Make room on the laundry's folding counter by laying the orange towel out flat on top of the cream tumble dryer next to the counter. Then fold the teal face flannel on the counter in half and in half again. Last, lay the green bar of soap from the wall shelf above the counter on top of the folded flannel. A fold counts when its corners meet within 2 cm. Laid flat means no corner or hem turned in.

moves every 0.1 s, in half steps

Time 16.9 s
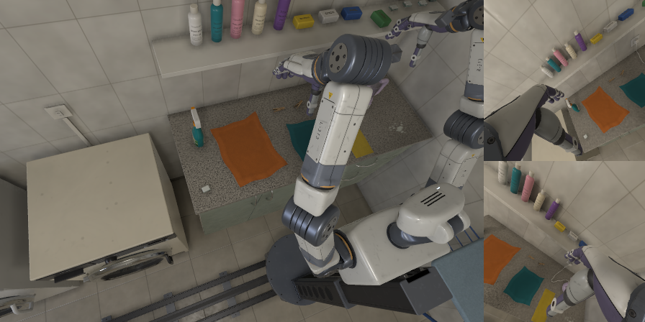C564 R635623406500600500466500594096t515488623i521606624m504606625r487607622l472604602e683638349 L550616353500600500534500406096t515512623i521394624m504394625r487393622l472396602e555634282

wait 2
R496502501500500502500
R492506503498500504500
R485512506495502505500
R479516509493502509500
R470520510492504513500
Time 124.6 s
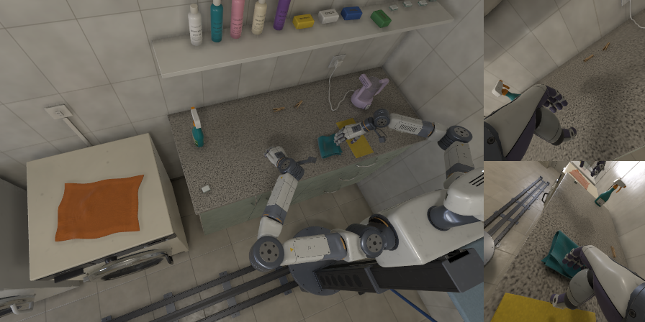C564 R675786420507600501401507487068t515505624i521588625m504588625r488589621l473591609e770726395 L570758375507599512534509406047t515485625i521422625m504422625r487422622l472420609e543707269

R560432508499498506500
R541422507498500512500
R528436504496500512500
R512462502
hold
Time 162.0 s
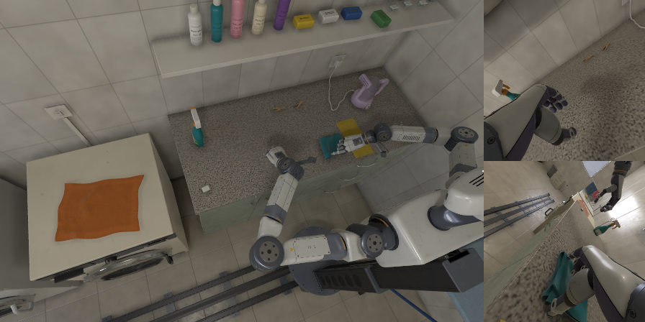C564 R666790408482596519407490463072t515488623i515606624m506544574r490540566l478539560e773725393 L570758375507599512534508406047t515485625i521422625m504422625r487422622l472420609e543706269

R500526500
hold
hold
R500500500
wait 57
R502500502500500498500t500504501i500496501
R502502502500502498500t500509501i500489502
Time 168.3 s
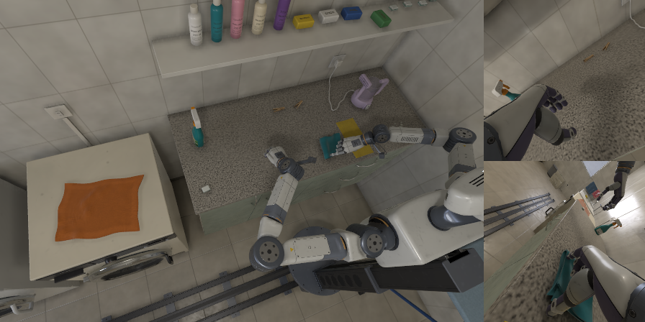C564 R666792408482597519407490463071t515489623i515605624m506544574r490540566l478539560e773726393 L570758375507599512534509406047t515485625i521422625m504422625r487422622l472420609e543706269

R502502502500502498500
R502502500t500506501
R504500502t500507501i500493501
R506500503t501519501i501481501m500500497r500500497l501500498
R504500502500500502500t501527500i502473500
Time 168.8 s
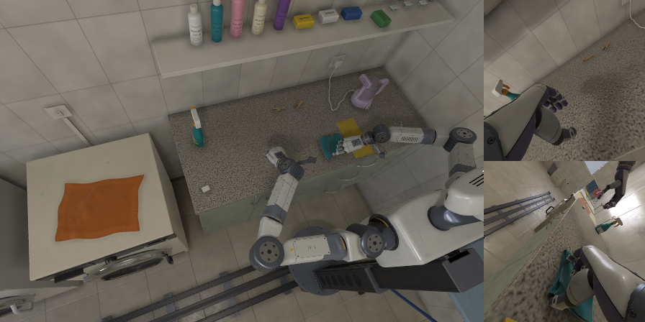C564 R667793408483597520407491464049t515503625i515589626m506544573r490540566l479539559e773726393 L570758375507599512534509406047t515485625i521422625m504422625r487422622l472420609e543706269

R504500501t501520499i501481499m500500497l501500497
Rt500516497i500485497m500500497r500500497l501500497
R502500500500500502500t500512497i500489497m500500497
Rt500506499i500494499m500500497r500500497l500500498
Rt500501500i500499500m500500497r500500497l500500498
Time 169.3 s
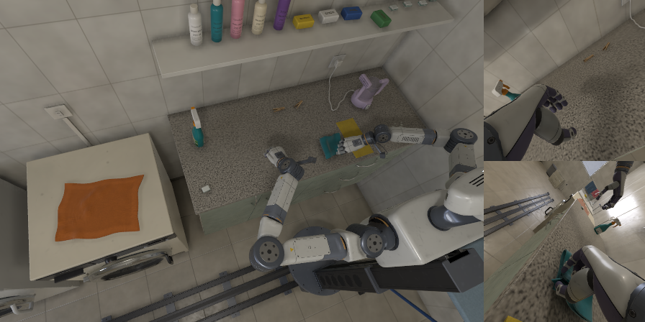C564 R667793408482596519407490464009t516530623i516563624m506544568r490540561l479539555e774726392 L570758375507599512534509406047t515485625i521422625m504422625r487422622l472420609e543706269

Rt499498501m500500497l500501498
Ri499501501m500501499r499501499l500501499
R500500500i499501501m500500501r499501501l500501501
Rm500500503r500501502l500500502
Rm500500504r500500503l500500503
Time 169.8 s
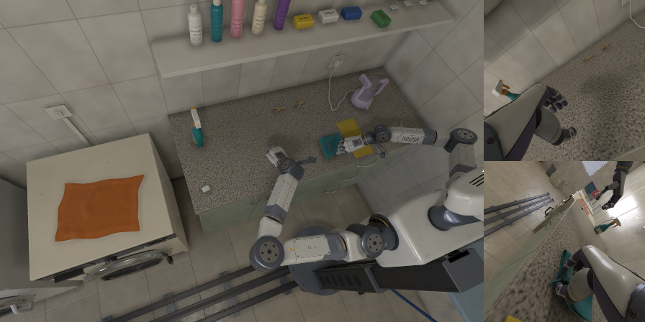C564 R667793408482596519407490464012t515528624i515565625m506544567r490541560l479540555e774726392 L570758375507599512534509406047t515485625i521422625m504422625r487422622l472420609e543706269

Rm500500504r500500503l500499502
Rt499490501
Rt496476500
Rt496479502l501500501
Rt497484501
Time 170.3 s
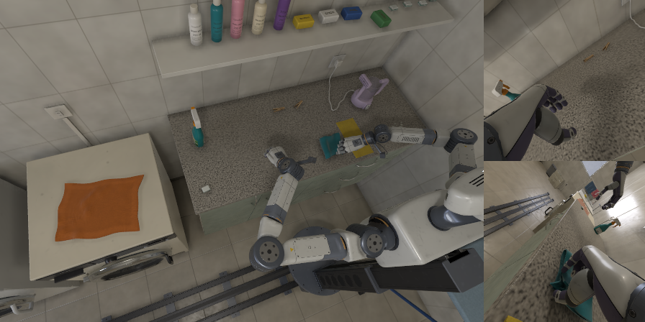C564 R667793408482596519407490464030t512509625i515565625m507543571r490541563l478539557e774726392 L570758375507599512534509406047t515485625i521422625m504422625r487422622l472420609e543706269

Rt498489500
Rt498489499
Rt498489498
hold
hold
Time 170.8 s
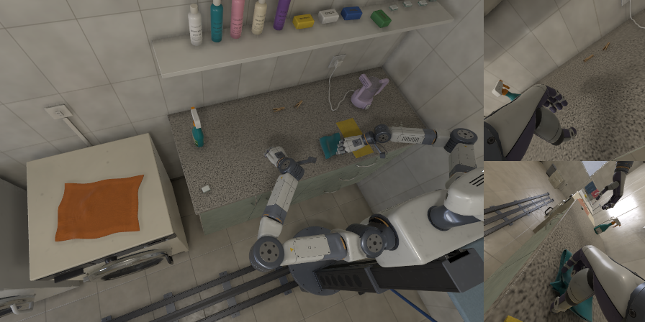C564 R667793408482596519407490464046t509493624i515565625m507543571r490541563l479540557e774726392 L570758375507599512534509406047t515485625i521422625m504422625r487422622l472420609e543706269

hold
R502480498
R503462494500504498500e508474501
R505452495502514498500e512464500
R506458497506524499500
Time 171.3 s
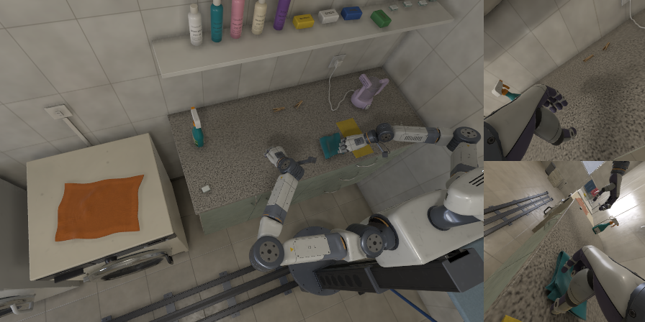C564 R668787408483596520406491467048t509492624i515565625m507543571r490541563l479540557e775723392 L570758375507599512534508406047t515485625i521422625m504422625r487422622l472420609e543706269

R508464499508530499500
R508468499508530497500
R506472501508528499500
R504476502506524499500
R504486501
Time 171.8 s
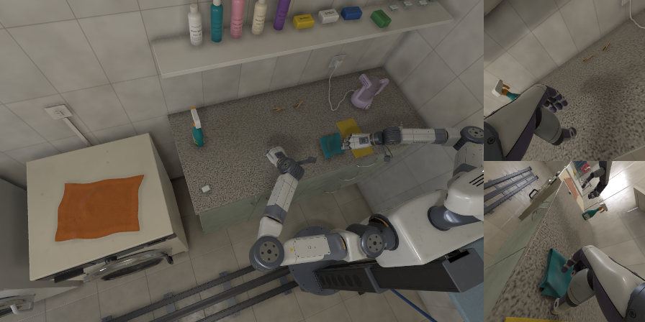C564 R670780408490595530401493489048t509492624i515565625m507543571r490541563l479540557e779720391 L570758375507599512534509406047t515485625i521422625m504422625r487422622l472420609e543706269

R502494500502506500500
hold
hold
hold
R500502498499506506500t506513501i500501500m500500503r500499503l500500502
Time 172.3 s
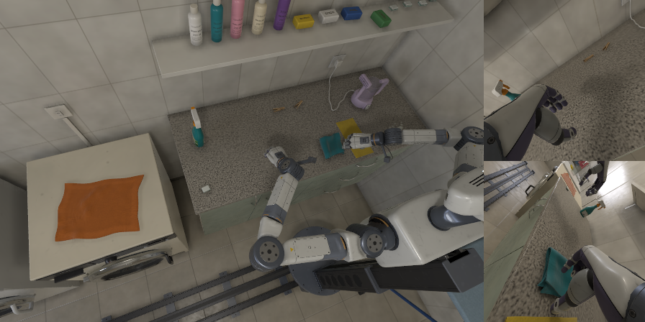C564 R670779408490595531401493492047t509492624i515565625m507543571r490541563l479540557e779720391 L570758375507599512534508406047t515485625i521422625m504422625r487422622l472420609e543706269

R502504496498514514500
R507506495499522522500
R509508493501528526500t502509499
R509508493500530530500t501510500
R507508493500530530500t500512500
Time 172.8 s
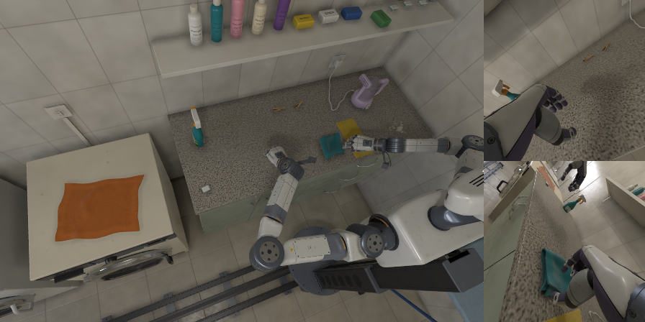C564 R671780407479592533404474511029t515511624i515567625m507543574r490540566l479539559e785727385 L570758375507599512534509406047t515485625i521422625m504422625r487422622l472420609e543706269

R507508493500530530500t500513500
R507508493500530530500t500513500
R507508493502530531500t500501500i500499500
R507508495502530531500t501507499i501491498m500500499r500500499l500500499
R505508495502530531500t500505500i499500500m500500501r500501500l500499500
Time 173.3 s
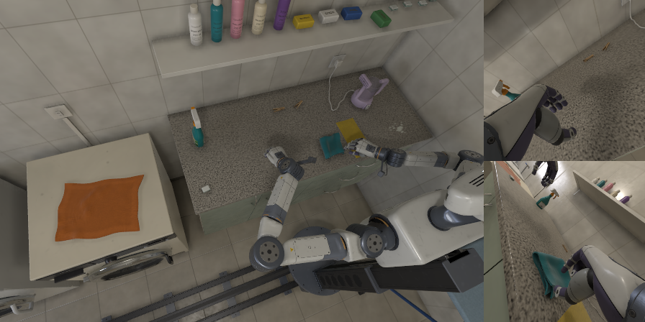C564 R672782406466585540419452533015t515523624i516562624m507543573r490540566l479539559e791742374 L570758375507599512534509406047t515485625i521422625m504422625r487422622l472420609e543706269

R505508495500530532500t501511498i501493498m500500499r500500499l500500499
R505508493500530532500t499502500i499505501m500500501r500500501l500500501e502562450
R505510493500530530500e498560449
R505512493502530529500e492562449
R503516494502530529500e487564446
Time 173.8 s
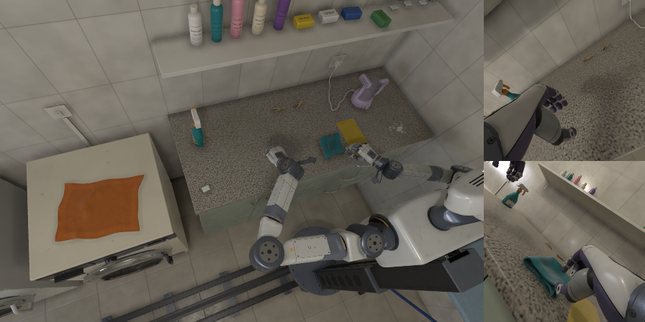C564 R673784404457575550444434550013t515527624i515566625m507543574r490540566l478539560e791756362 L570758375507599512534509406047t515485625i521422625m504422625r487422622l472420609e543706269

R500530500501522522500
R495540505500514514500
R495532505501506506500
R498516502
hold
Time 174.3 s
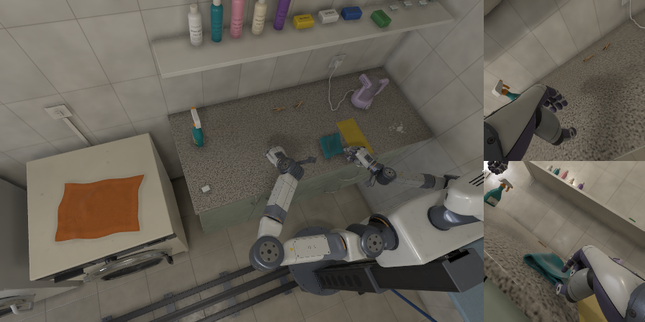C564 R672789405454571554455429554013t515527624i515566625m507543574r490540566l478539560e788765354 L570758375507599512534508406047t515485625i521422625m504422625r487422622l472420609e543706269

hold
R495504507
R488506513
R484506518
R484504518
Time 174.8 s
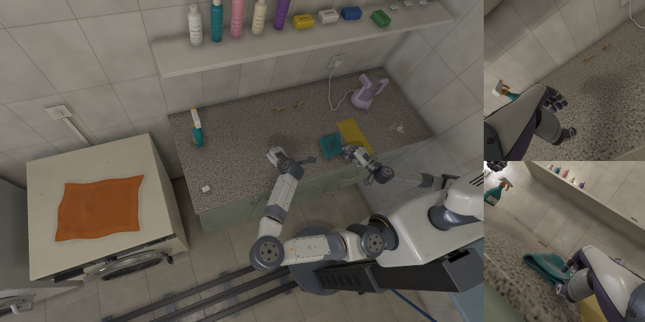C564 R670790407455571554454429554013t515527624i515566625m507543574r490540566l478539560e786766355 L570758375507599512534508406047t515485625i521422625m504422625r487422622l472420609e543706269

R488504519
R490502517
R493500511
hold
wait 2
R502498498t500505500i500496500
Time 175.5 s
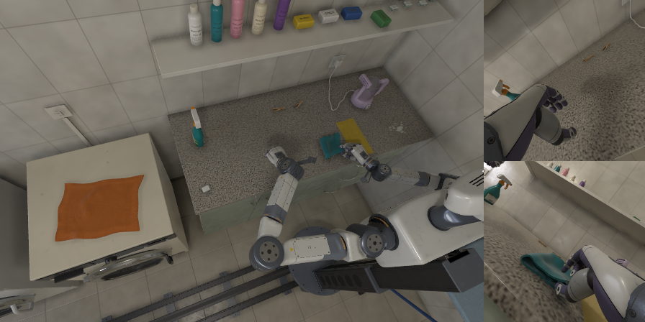C564 R669791410455571554454429554013t515527624i515566625m507543574r490540566l478539560e784768357 L570758375507599512534509406047t515485625i521422625m504422625r487422622l472420609e543706269

hold
R502498498i500495500
Rt500504500i500495500
R502498498t500503500i500495500
R502498498t500504500i501495500
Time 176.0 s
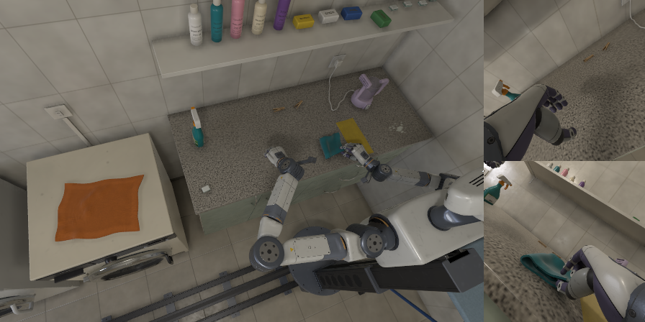C564 R669790410455571554454429554004t515533624i516560626m507543574r490540566l478539560e784767357 L570758375507599512534509406047t515485625i521422625m504422625r487422622l472420609e543706269

R502498498t500504500i501495500
Rt500504500i501495500
Rt500504500i500495500
Rt500504500i501494499
Rt500505500i501494499
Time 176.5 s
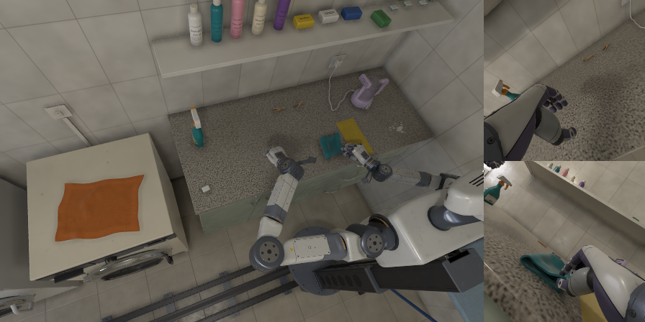C564 R669790409455571554454429554000t515537625i516555626m507543574r490540566l478539560e785767357 L570758375507599512534509406047t515485625i521422625m504422625r487422622l472420609e543706269

Rt500506499i501493498
Rt500507499
Rt500506499i500495499
Rt502516494i503484494m500500498r500500498l501500499
Rt503527488i505472487m500500497r500500497l501500497
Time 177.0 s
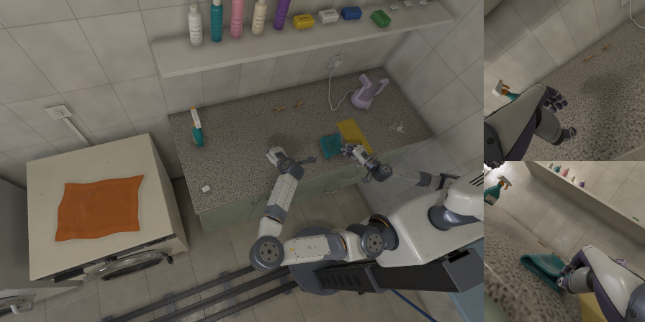C564 R669790409455571554454429554000t515538626i516554626m507543574r490540566l478539560e785767357 L570758375507599512534509406047t515485625i521422625m504422625r487422622l472420609e543706269

Rt504536482i507465481m500500497
Rm500500497r500500497
Rm500500497r500500497l501500498
R500498498m500500497l501500498
R504494497m500500497r500500497l501500498
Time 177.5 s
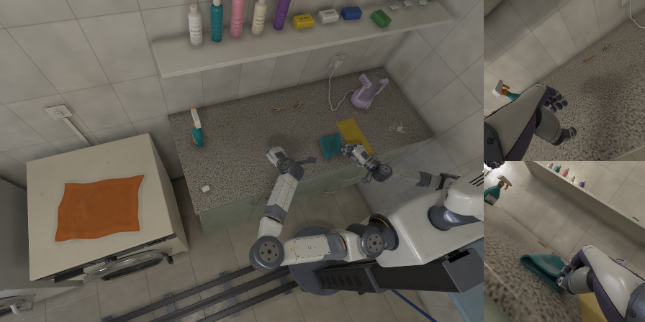C564 R669790409455571554454429554000t516539625i517552626m507544569r490540562l479539556e785767357 L570758375507599512534509406047t515485625i521422625m504422625r487422622l472420609e543706269

R509490495m500500497r500500497l500500498
R512490498m500500497l500500498
R514494502m500500497r500501497l500500498
R517498506m500500497l500501498
R517500506m500501498
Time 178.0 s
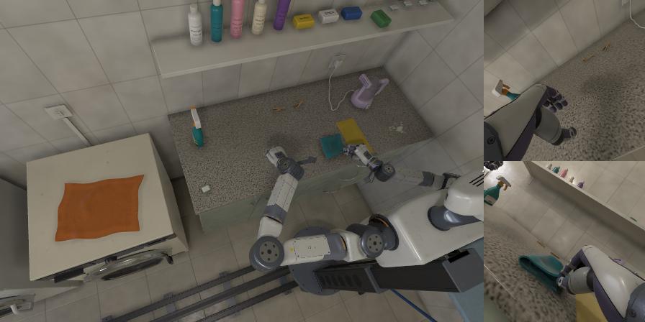C564 R672788409455571554454429554000t516539625i517552626m507544564r490540558l479540553e787765356 L570758375507599512534509406047t515485625i521422625m504422625r487422622l472420609e543706269

R517500506r499501499l500501499
R513502506m500501499l500501499
Rr500501499
R504502501r500501499l500501499
R502500500
Rr500502499
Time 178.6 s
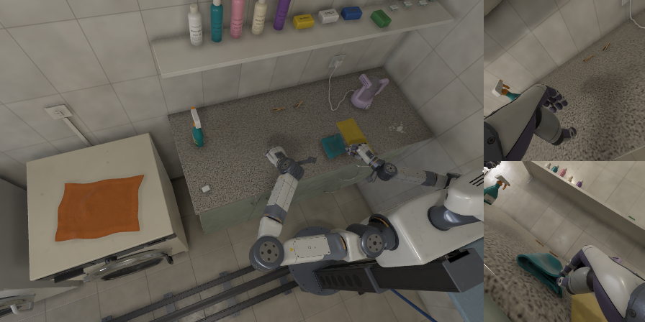C564 R675789410455571554454429554000t516539625i517552626m507545563r490542556l478542551e790763355 L570758375507599512534508406047t515485625i521422625m504422625r487422622l472420609e543706269

hold
hold
R502504502
R505508507
R507512509
R507512509
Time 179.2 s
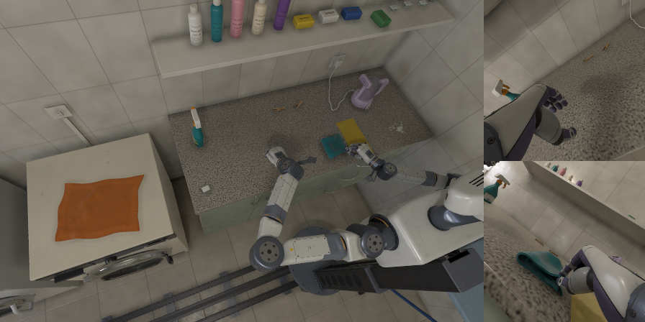C564 R676790411455571554454429554000t516539625i517552626m507545563r490543556l478542551e790763355 L570758375507599512534509406047t515485625i521422625m504422625r487422622l472420609e543706269

hold
hold
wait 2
Rt502525489i504476488m500500503r500499502l500499501
Rt500505497i500496497m500499506r500497504l501498505
Rt499491499i498511499m500499510r500497510l500499506
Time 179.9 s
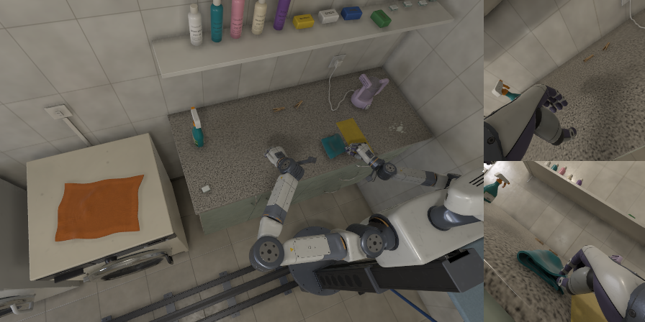C564 R676791412455571554454429554000t515539624i516555626m507544567r490541558l478540553e790763355 L570758375507599512534509406047t515485625i521422625m504422625r487422622l472420609e543706269

Rt499488500i498512499m500499508l501498507
Rt500487500i499513499m500500505
Rt500493500i499507500
Rt501499500i500501500m499500501l500500501
Rt500501500
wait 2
R500498502
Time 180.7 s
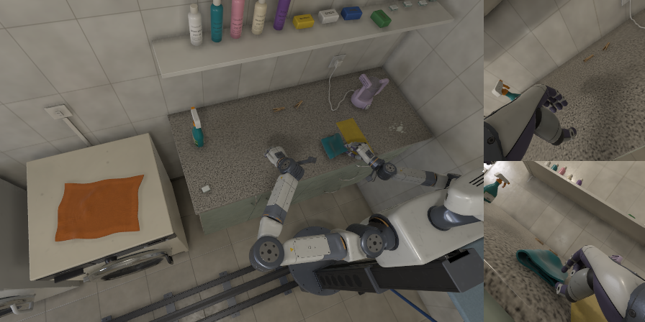C564 R676791412455571554454429554012t515528624i515566625m506543574r490540566l479539559e790763355 L570758375507599512534509406047t515485625i521422625m504422625r487422622l472420609e543706269

hold
R502498500
R502498498
R504498497e505492505
R507498493
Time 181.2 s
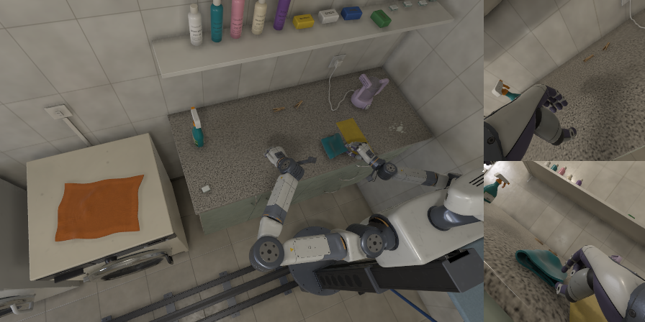C564 R677790412455571554454429554012t515528624i515566625m506543574r490540566l479539559e790762355 L570758375507599512534508406047t515485625i521422625m504422625r487422622l472420609e543706269

R511498489
R514496486
R514496482
R513496479
R508496481
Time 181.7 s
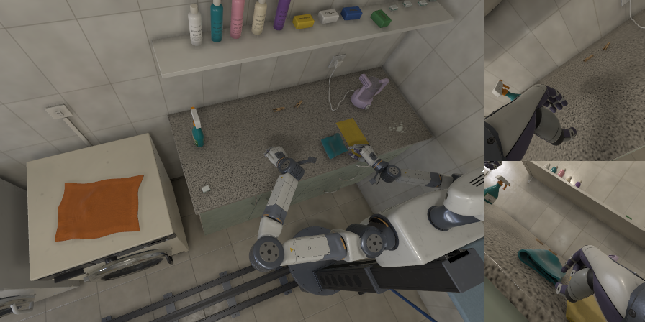C564 R680789408455571554454429554012t515528624i515566625m506543574r490540566l479539559e794760353 L570758375507599512534509406047t515485625i521422625m504422625r487422622l472420609e543707269

R506494487
hold
hold
hold
R498494502501494496500t500493500i500507500
R496488501501484490500t500486500i500514500
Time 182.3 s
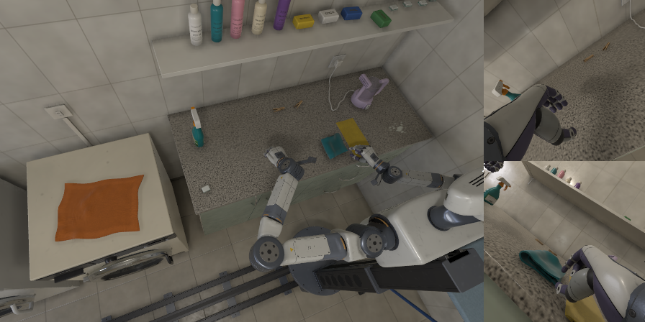C564 R680789406455571554453429553013t515527624i515567625m506543574r490540566l479539559e795759353 L570758375507599512534509406047t515485625i521422625m504422625r487422622l472420609e543707269

R494480503502476484500
R491476505503470480500
R491476507503468478500
R489478507503466478500
R489482507503466478500
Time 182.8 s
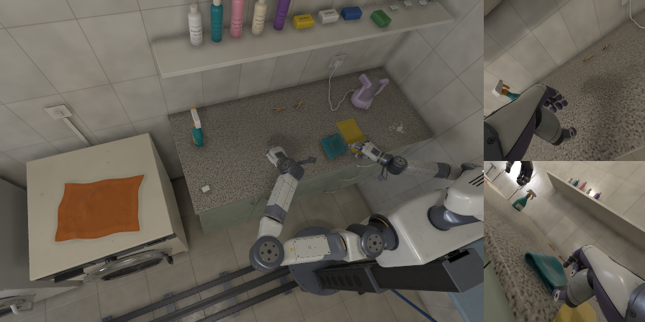C564 R678784407455577545432437539033t515514624i515580625m506544574r490540566l479539559e797747362 L570758375507599512534508406047t515485625i521422625m504422625r487422622l472420609e543707269

R489486509503466478500
R489494511503466478500
R489498511503466478500
R489500511503466478500
R488500513503466478500
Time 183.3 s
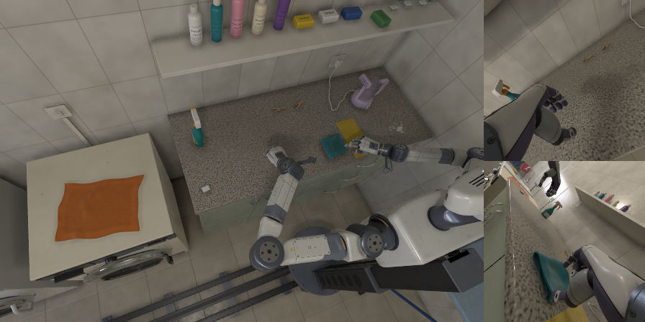C564 R675783409458584535414451515033t515514624i515580625m506544574r490540566l479539559e794732375 L570758375507599512534508406047t515485625i521422625m504422625r487422622l472420609e543706269

R486500512503468480500
R487498510505470480500
R487500508503470480500
R489500511503470480500
R490500513503472480500
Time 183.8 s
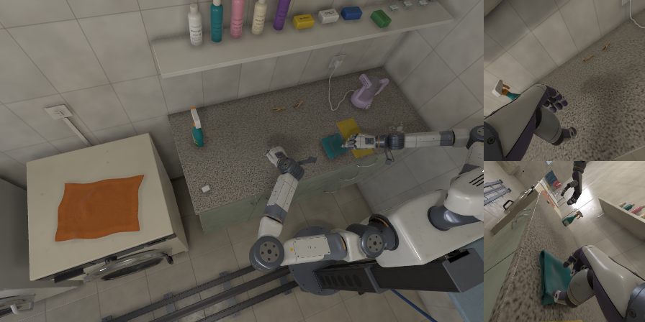C564 R673783411463589528407463493033t515514624i515580625m506544574r490540566l479539559e783709389 L570758375507599512534509406047t515485625i521422625m504422625r487422622l472420609e543706269

R495500511502478484500
R497500506502486488500
hold
hold
hold
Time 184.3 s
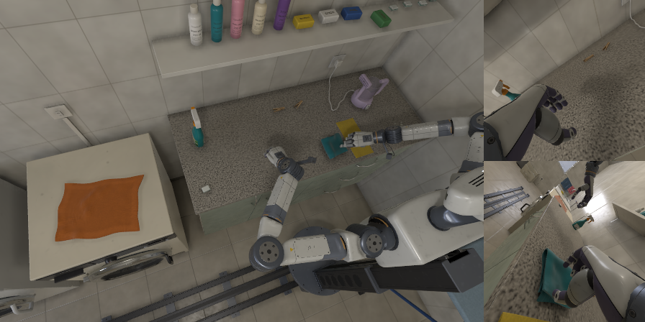C564 R672783412468592525406473480033t515514624i515580625m506544574r490540566l479539559e773696393 L570758375507599512534509406047t515485625i521422625m504422625r487422622l472420609e543707269

hold
R500518502
R499536504500498498500
R501546504501498496500
R502542502
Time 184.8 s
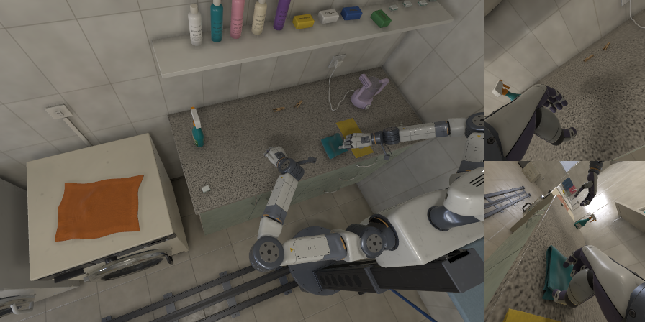C564 R672788413469592525406474480033t515514624i515580625m506544574r490540566l479539559e772700394 L570758375507599512534509406047t515485625i521422625m504422625r487422622l472420609e543707269

R500532500
R500524500
R500512500
R500506500
R496506499500500498500
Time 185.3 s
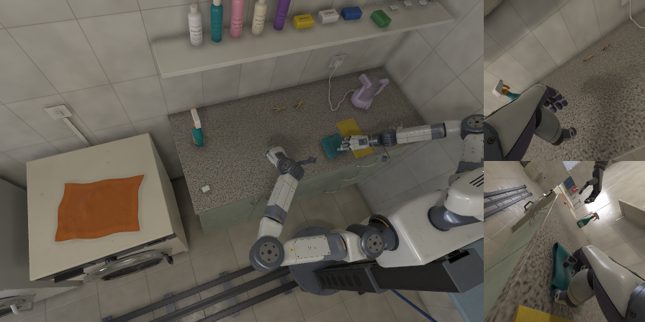C564 R672793413470592525406474479032t514515624i515580625m506544574r490540566l479539559e772704395 L570758375507599512534509406047t515485625i521422625m504422625r487422622l472420609e543706269

R492504499
R488504498501498496500t502499501
R486504496501498496500
R486502496501500494500
R486502496501500494500i500500501
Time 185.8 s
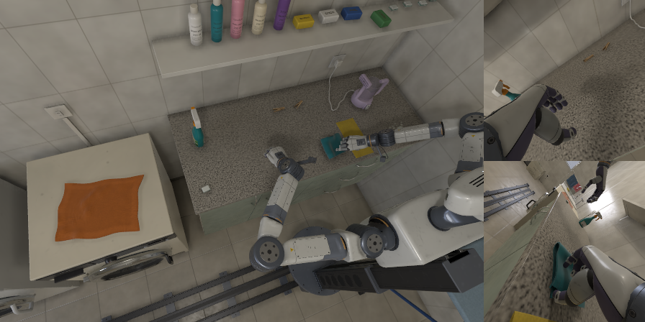C564 R670793412472593526405477479034t513513625i515580625m506544574r490540566l479539559e769702396 L570758375507599512534509406047t515485625i521422625m504422625r487422622l472420609e543707269

R486500496t503501500
R488500496500500498500t503501500
R492500497500500498500
Rt502501500i499500500
hold
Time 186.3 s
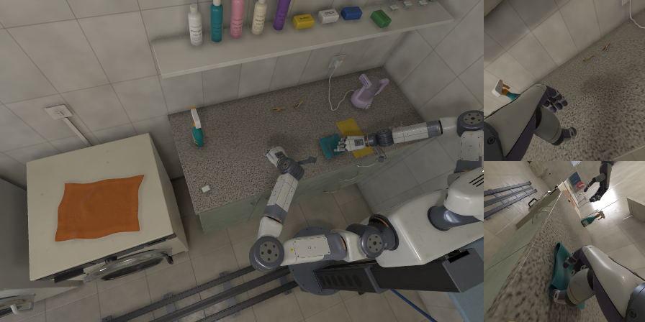C564 R668793412475593526404481478033t516514625i515579626m506544574r490540566l479539559e766701398 L570758375507599512534509406047t515485625i521422625m504422625r487422622l472420609e543707269

Rt501501500
hold
R502492500502498500500
R504474499508496501500t500501500
R503464492516494500500i501500499
R500466482524490499500t499500500
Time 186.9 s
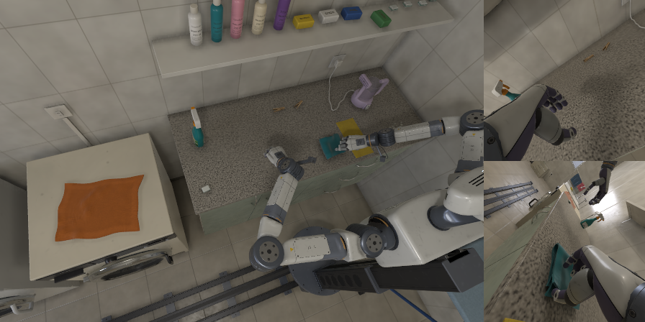C564 R668789411475592530405482475032t516515625i515579626m506544574r490540566l479539559e768699396 L570758375507599512534508406047t515485625i521422625m504422625r487422622l472420609e543707269

R494478469531486498500
R491492461534484498500
R489502458536484499500
R489508458536484499500
R492510467533486498500
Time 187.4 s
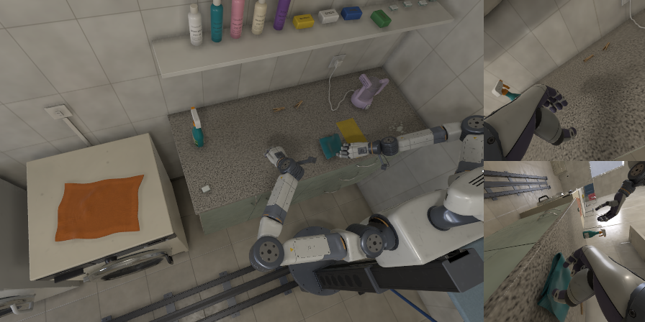C564 R666786404471581551409492460032t516515625i515579625m506544574r490540566l479539559e773707395 L570758375507599512534508406047t515485625i521422625m504422625r487422622l472420609e543707269

R497512477526488499500
R502512488516492500500
hold
hold
hold
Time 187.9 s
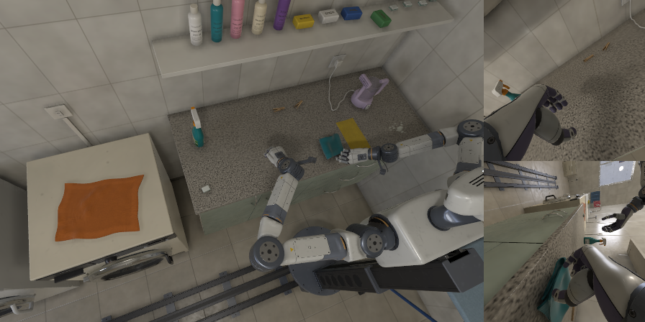C564 R666788401468574559411498454032t516515625i515579625m506544574r490540566l479539559e774712394 L570758375507599512534509406047t515485625i521422625m504422625r487422622l472420609e543707269

Rt499494500
Rt497485501
hold
Rt497487500
Rt498491498
